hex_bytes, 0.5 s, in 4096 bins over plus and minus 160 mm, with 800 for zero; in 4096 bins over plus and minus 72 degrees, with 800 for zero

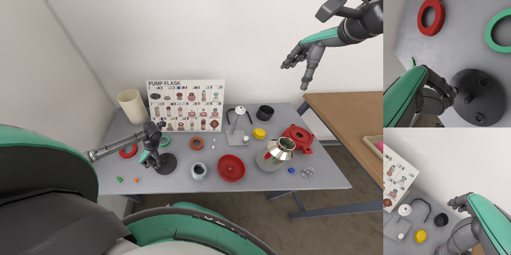R 312 219 372, 0 100 1, -1 -1 100, 96, tips 15 -12 123, 21 106 124, 4 106 125, -13 107 122, -28 104 102. L -180 602 238, 36 86 -37, 91 -41 -8, 0, tips 15 -43 124, 24 -50 125, 6 -50 125, -10 -43 56, -22 -42 51. Base. Head 19 48. Camera 1343, -2 79 61, 100 2 0

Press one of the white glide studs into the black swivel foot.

8008008008008008000008008008008008008008008008008008008008008008008437C28208198D384EFFF800800800800800800800800800800800800800800800800800800800800
